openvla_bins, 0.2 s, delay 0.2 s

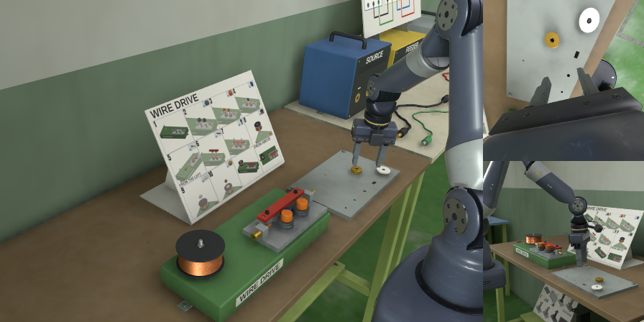R 349 1 1297, -5 83 56, 100 8 -3, 54. Base. Camera 719, 4 -87 -49

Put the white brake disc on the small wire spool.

151 128 153 127 130 130 126 128 128 128
